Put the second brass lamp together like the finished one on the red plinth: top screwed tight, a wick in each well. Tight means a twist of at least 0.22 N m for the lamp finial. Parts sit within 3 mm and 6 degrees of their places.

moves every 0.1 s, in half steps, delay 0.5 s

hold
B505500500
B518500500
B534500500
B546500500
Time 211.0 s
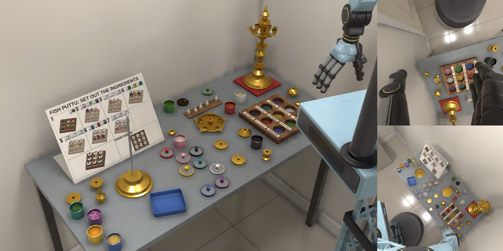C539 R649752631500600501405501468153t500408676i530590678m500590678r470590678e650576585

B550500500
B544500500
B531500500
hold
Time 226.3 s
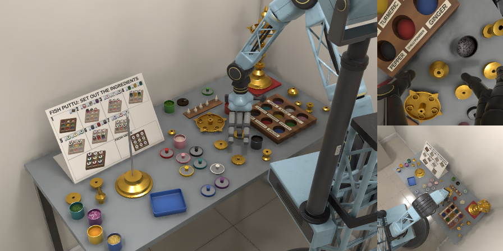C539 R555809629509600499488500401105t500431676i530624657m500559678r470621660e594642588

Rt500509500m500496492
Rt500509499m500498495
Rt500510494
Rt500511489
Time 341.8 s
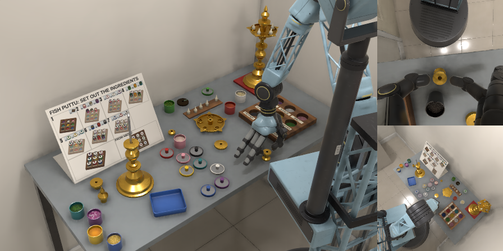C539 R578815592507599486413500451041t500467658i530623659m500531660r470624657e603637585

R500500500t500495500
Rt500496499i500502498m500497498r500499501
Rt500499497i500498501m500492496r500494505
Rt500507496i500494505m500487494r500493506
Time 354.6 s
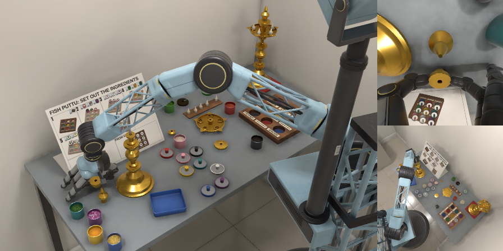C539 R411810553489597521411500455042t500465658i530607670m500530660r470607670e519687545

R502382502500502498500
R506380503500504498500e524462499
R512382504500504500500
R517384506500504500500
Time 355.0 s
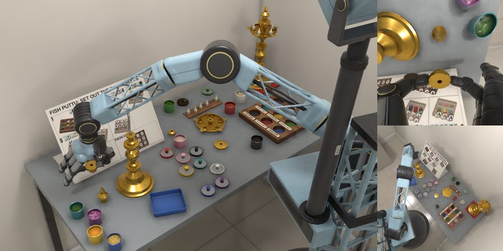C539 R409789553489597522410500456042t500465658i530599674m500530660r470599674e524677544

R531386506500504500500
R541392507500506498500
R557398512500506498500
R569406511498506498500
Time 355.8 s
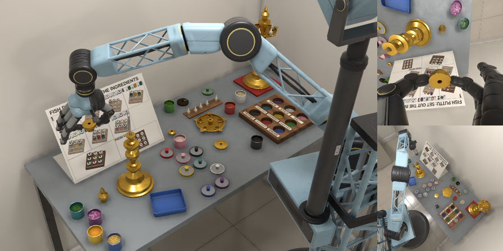C539 R418740555490597523408500461042t500466658i530595676m500530660r470595676e539656544

R574484504500498498500
R552496503500496498500
R526502501
R510502501
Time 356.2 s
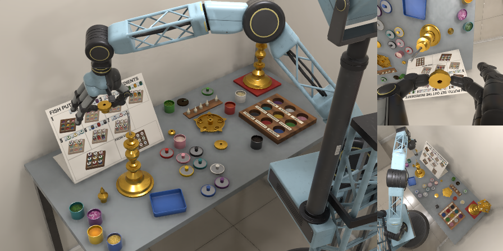C539 R434727557490597522407499462042t500466658i530595676m500530660r470595676e556640544

hold
hold
R504512499497500506500
R505526495495500509500
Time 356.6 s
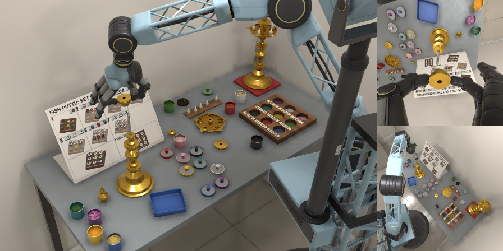C539 R447724558490597523408500460042t500466658i530595676m500530660r470595676e567633543

R506528497495500509500
R502524498
R502520500
R502516500
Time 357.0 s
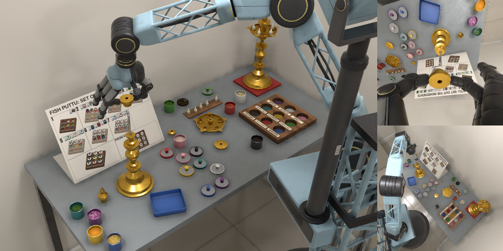C539 R447725558489597522408499460042t500466658i530595676m500530660r470595676e567633543

R502516500500500502500
R500522500
R502538500
R502556500
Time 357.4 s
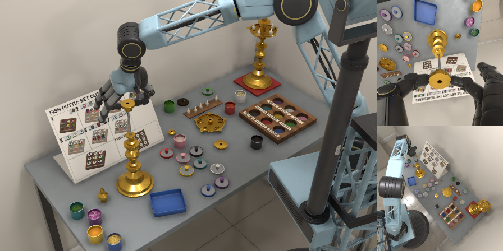C539 R448731557485597520408494460042t500466658i530595676m500530660r470595676e569632544

R502568498
R502574498
R504564499500500500500e480516514
R502548498
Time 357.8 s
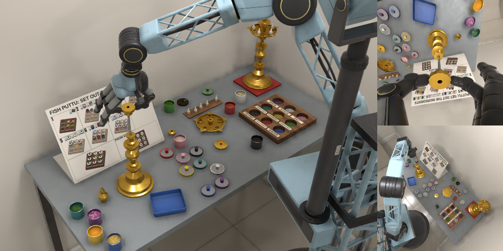C539 R448735557485597520408493460042t500466658i530595676m500531660r470595676e568633544

R504532501
R502526498t500507498m500488495
R502516498t500502500m500495499
Rt500499500m500499500
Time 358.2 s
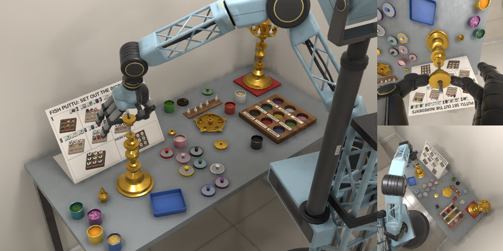C539 R448750557485597519408494460042t500466657i530595676m500531660r470595676e563636546

Rm500501500
R502500500t500499499
hold
Rt500497501m500502499
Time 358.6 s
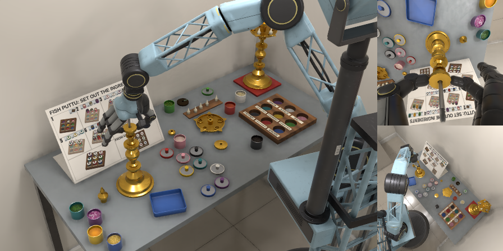C539 R448756557485597519408494460043t500466658i530595676m500531661r470595676e561638547

Rt500494507i500510495m500506506r500510495
Rt500493510i500519489m500510510r500519489
Rt500496506i500520488m500506508r500520488
Rt500499503i500518488r500518488
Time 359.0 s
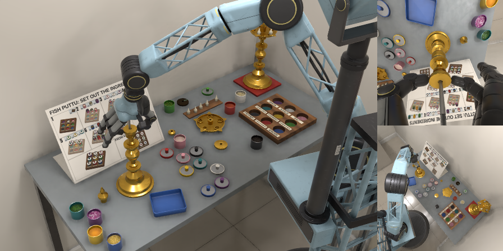C539 R448756557485597519408494460046t500464657i530595676m500533661r470595676e562638547

R500498502t500499502i500511492m500498500r500512491
R494492517t500500501i500508494r500508494
R485484536t500501499i500505496r500505496
R479478556498502500500t500501499
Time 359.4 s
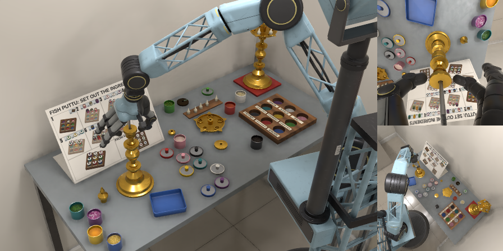C539 R448756557485597519408494460062t500458666i530611667m500542669r470611667e562638547

R478480564496504497500t500502497i500501499m500499498
R490488579493504495500t500505492m500495493
R508498592491504493500t500508491m500492491
R536516597489502492500t500509493m500490493
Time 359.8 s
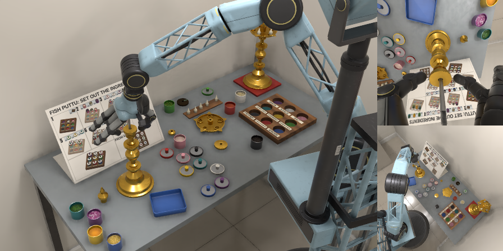C539 R446754562485597519408494460060t500457668i530624658m500541669r470624657e561638549

R557530588491500495500t500507497m500496497
R570540578493496495500t500505499m500497499
R575542574493496495500t500502501m500499500
R575546570495496495500t500494505i500501499m500495498r500499501
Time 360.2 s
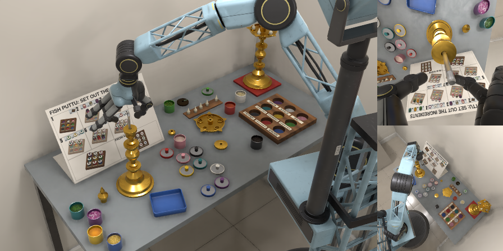C539 R446752579489598515407495463047t500464660i530623659m500534662r470625657e560642557

R576550568495496495500t500492504i500502498m500499500r500500499
R576552565497496496500t500497499m500498500
R576554566496496497500t500502498m500499501r500501499
R574554564496498497500t500503498
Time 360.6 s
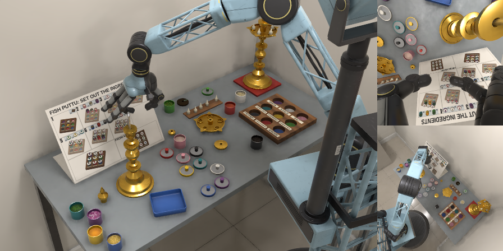C539 R458760592492599509408496461038t500470657i530623659m500530660r470625657e566643567

R574554564496498497500
R574556564497498496500t500505499
R574556564t500504498i500502498m500495498r500501499
R576556565498498498500t500501500i500503497m500500499r500502498
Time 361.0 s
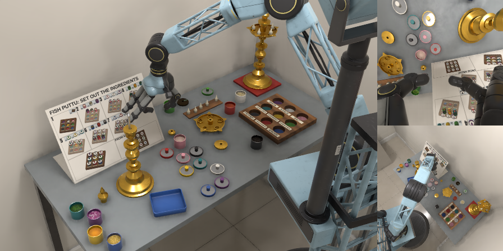C539 R476772608495600506409498458039t500466659i530622659m500528660r470621660e573643575

R576556563498498498500t500501500m500499500
R575558562496498497500i500504496m500502501r500504497
R573556562t500501500
R574556564498498498500r500502498
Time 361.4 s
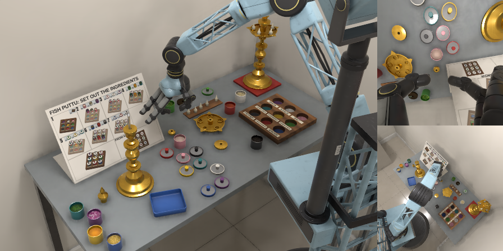C539 R491783621497600504410499457033t500470657i530622660m500525659r470622659e579646583

R575558562t500501500i500503497
R569556558498498498500
R562548553
R547536540i500503497
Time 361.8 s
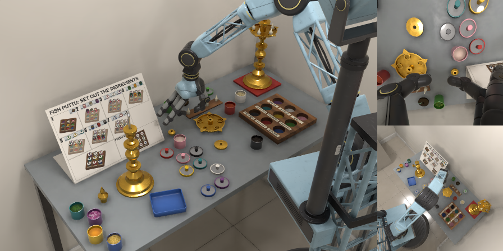C539 R506795634498600501410499456034t500470658i530621660m500526660r470624657e584650593

R535526529
R516512514500500500500
R507504505i500503497
hold
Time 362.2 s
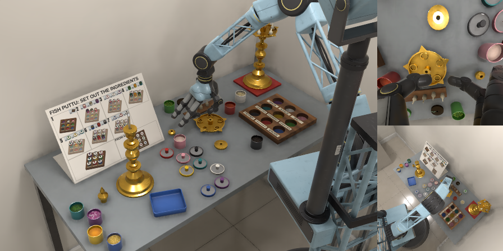C539 R518805644500600500411500455033t500470658i530621661m500526660r470625657e590655601

Ri500503497
Ri500503497
Ri500506494
R500508500
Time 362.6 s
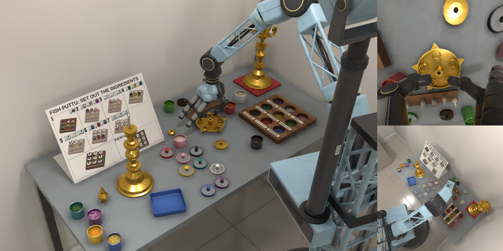C539 R523808648500600500411499455033t500471658i530619662m500526660r470625657e592658604

R500524502
R501536504
R502536502
R500528500t500503500m500497500e494520513
R500522500t500505500m500495500
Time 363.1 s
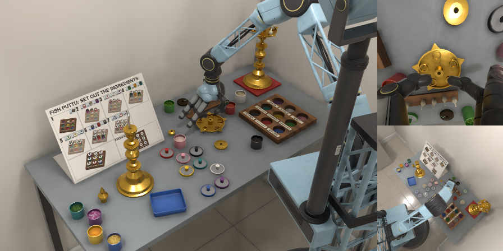C539 R523809648500600500411500455033t500471658i530618663m500526660r470625657e591658604

R500516500t500505500
Rt500504500m500495500
R500502500t500503500m500495500
Rt500498500m500495500
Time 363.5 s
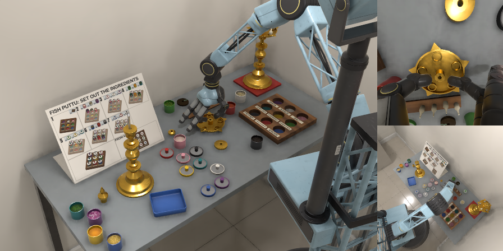C539 R523816648500600500411500455032t500471658i530619662m500526660r470625657e590662607

Rt500499500m500499500
Rt500503498i500504496m500494497r500497502
Rt500508496i500501499m500487493r500493506
R500492500t500512494i500497502m500482490r500493506
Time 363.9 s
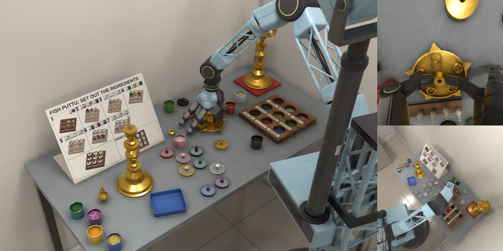C539 R523818648500600500411500455022t500475658i530619662m500520660r470625657e589663608

R500472500i500495504r500492506
R495446493500504500500t500512495i500495504m500482491r500492506
R489420478500514500500i500497502r500492506
R479404461500522500500r500492505
R470400450500530498500i500498501m500482490r500492505
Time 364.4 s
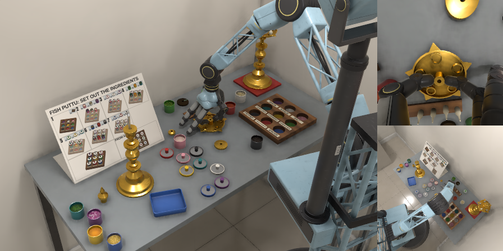C539 R523818648500600500411500455018t500476657i530616665m500517659r470619661e589663608

R461404442500532498500i500497502r500492505
R454410435498534498500i500496502r500492505
R450414435498532500500i500496502r500493504
R448416435498532500500
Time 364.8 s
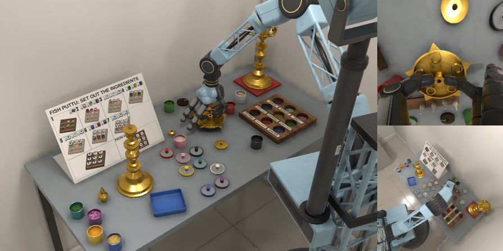C539 R521804644499600500407500463018t500477658i530609669m500517660r470610668e591654600

R446420434498532500500i500496502
R444422432498530500500i500495503r500498501
R442424432500530500500
R440424432500530498500
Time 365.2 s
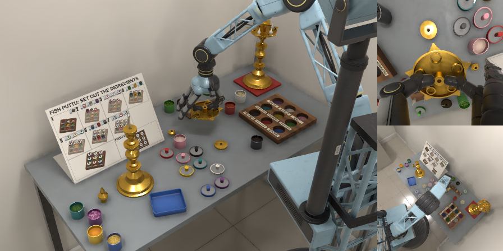C539 R512786632500600501401500485018t500477658i530605672m500517660r470600674e589643586

R439426429498530498500
R439426429498530500500
R442428432500530500500
R443426430500530500500
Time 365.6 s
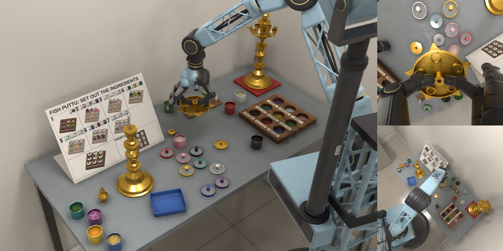C539 R501770618499600500400499508018t500477658i530600674m500517660r470598675e586636574

R441428430500528500500
R441428430498530500500
R443426428498530500500
R443426428500530500500
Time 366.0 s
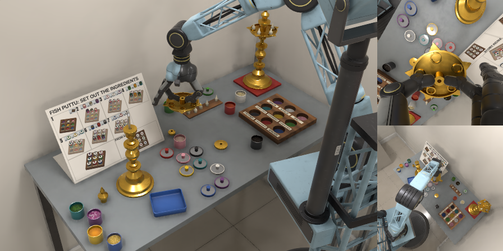C539 R488756604500600500404500529018t500477658i530599675m500517660r470597676e582632564

R447428430500530500500
R450434435500528500500
R459444446498524500500
R471458458498518500500
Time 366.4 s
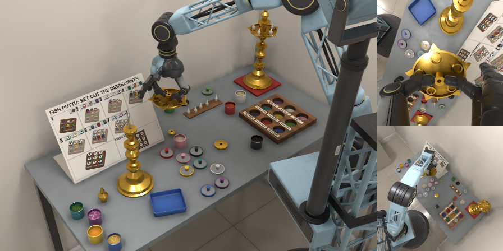C539 R476741589500600500413500549018t500477658i530599675m500517660r470597676e579631555

R483474476500512500500
R493486489
hold
hold
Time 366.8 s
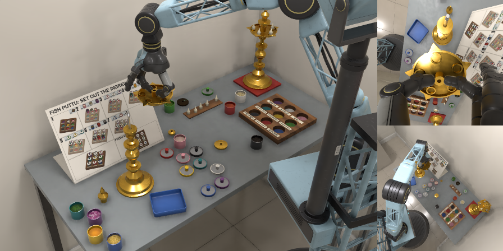C539 R467729578500600501423499564018t500477658i530599675m500517660r470597676e575631549

R488500486
R474504470500498500500
R463506461502498500500
R463506461
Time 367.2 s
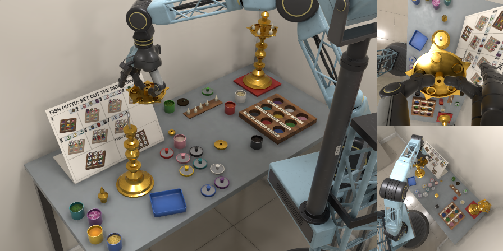C539 R463725573500600500428499570018t500477658i530599675m500517660r470597676e573631547

R465504461502500502500
R465506461502498502500
R465504461502498502500
R470506466502498502500
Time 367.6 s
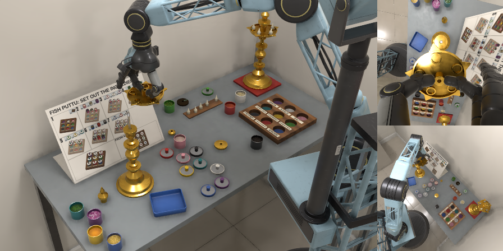C539 R460726569500600500428500569018t500477658i530599675m500517660r470597676e570632547

R479510477
R489514489
R499514496
R502514498
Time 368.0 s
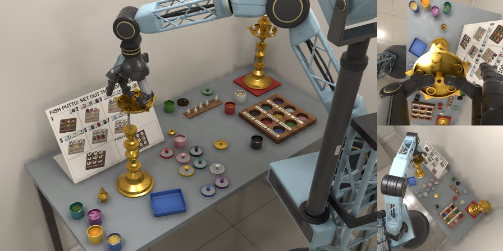C539 R452727561499600502427498569018t500477658i530599675m500517660r470597676e564635545

R502518500
R502526502
R500542500
R502552498
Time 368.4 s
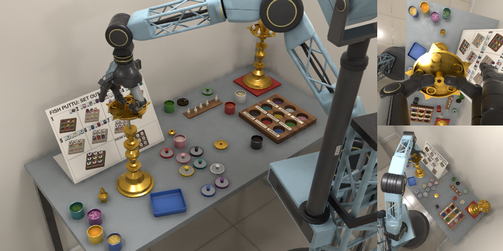C539 R448730557498600502427497568018t500477658i530599675m500517660r470597676e561637544

R502552500
R502542500
R502530500
R502526500t500509496m500486493
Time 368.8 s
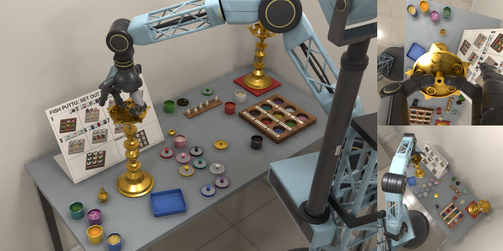C539 R448737557498600502427497568018t500477658i530599675m500517660r470597676e560638544

R502516500t500503499m500495498
Rt500499500m500499500
Rm500501500
Rt500499499
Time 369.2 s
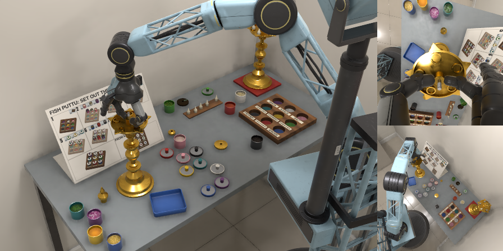C539 R448746557498600502427497568018t500477658i530599675m500517660r470597676e558640545

R500500500t500499499m500500499
Rt500497499m500502499
Rt500493500i500508495m500508499r500509495
Rt500491500i500514491m500511499r500516491
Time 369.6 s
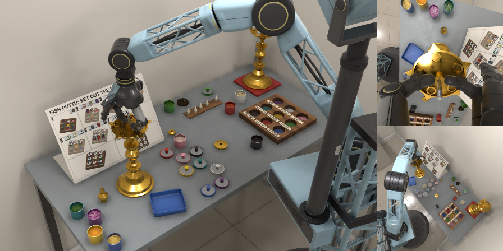C539 R448749557498600502427497568021t500475659i530599675m500519661r470597676e557640546

Rt500495500i500519487m500508500r500516490
Rt500499500i500515489m500503500r500513491
Ri500512491r500507495
Ri500507494r500507494
Ri500504496r500505496
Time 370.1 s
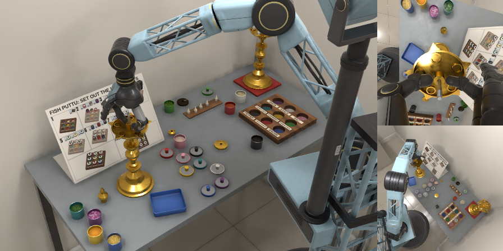C539 R448749557498600502427497568033t500470658i530605671m500526660r470605672e557640546

R511492511500502500500i500501499r500508493
R525480525t500501500
R538468545500508502500
R546464561497514504500t500504499i500502498m500494498r500499501
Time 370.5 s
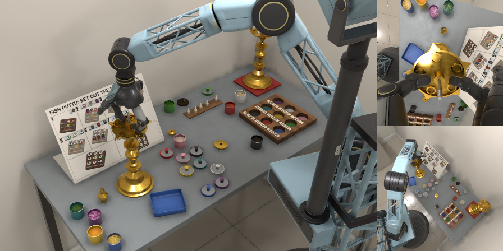C539 R448749557498600502427497568038t500468658i530623659m500529660r470617663e557640546

R551468575493524505500t500502500i500503497m500498500r500501499
R553474586491532507500t500503499i500502498m500496499r500499501
R554488592491538507500t500499500i500503497m500501501r500501499
R550504593493538507500t500501500m500499500e540488530
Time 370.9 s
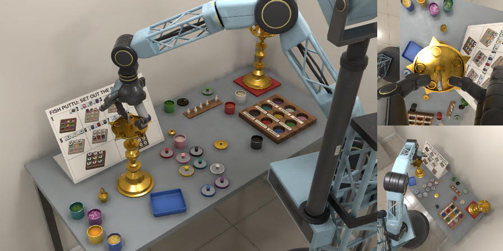C539 R452746562497600502429496570037t500469658i530622659m500529660r470624657e561638546

R546528593495538505500t500500501i500505496m500501501
R542544592495538505500
R537558588497538506500i500504496
R533570585497538506500i500501499
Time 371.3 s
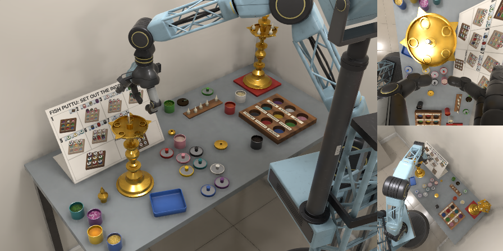C539 R463741578493600498445497583031t500471657i530621660m500525659r470624658e572632550

R528582576499538506500
R525590570499540504500
R520592561499540506500
R519596557501540506500
